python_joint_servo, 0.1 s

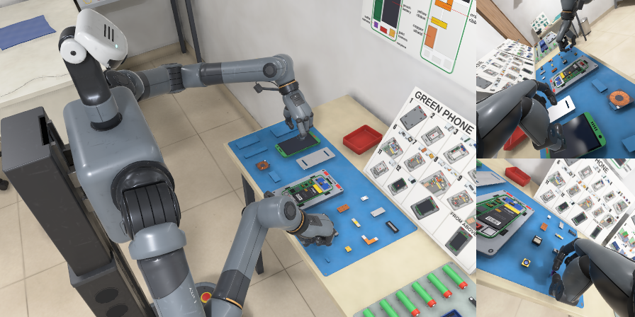R joints -9 44 -30 134 2 -76 56, 443 -221 16, 0 1 -100, 99 -15 0, 0, tips 17 36 107, 25 56 109, 6 44 67, -13 41 60. L joints 44 48 -38 96 89 -73 -43, 583 124 87, 0 0 -100, -11 99 0, 22, tips 17 -19 108, 26 -73 110, 6 -44 75, -13 -40 67. Torso joints 681. Base. Camera 71 -787 981, 23 69 -69, 91 -41 -11
right.servo_j([-0.156, 0.772, -0.515, 2.333, 0.038, -1.335, 0.976])
right.gripper.move(0.000)
right.move_thumb(0.017, 0.036, 0.107)
right.move_index(0.025, 0.056, 0.109)
right.move_middle(0.006, 0.044, 0.067)
right.move_ring(-0.013, 0.041, 0.060)
left.servo_j([0.768, 0.846, -0.671, 1.669, 1.557, -1.267, -0.745])
left.gripper.move(0.022)
left.move_thumb(0.017, -0.019, 0.108)
left.move_index(0.026, -0.073, 0.110)
left.move_middle(0.006, -0.044, 0.075)
left.move_ring(-0.013, -0.040, 0.067)
torso.move(0.681)
base.move(0.000, 0.000, 0.000)

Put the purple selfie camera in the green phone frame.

right.servo_j([-0.105, 0.740, -0.555, 2.353, 0.022, -1.410, 0.987])
right.move_thumb(0.018, 0.039, 0.105)
right.move_index(0.025, 0.052, 0.106)
right.move_middle(0.006, 0.045, 0.065)
right.move_ring(-0.013, 0.042, 0.058)
left.servo_j([0.767, 0.846, -0.671, 1.668, 1.558, -1.267, -0.747])
left.gripper.move(0.023)
left.move_index(0.026, -0.072, 0.110)
left.move_middle(0.006, -0.043, 0.074)
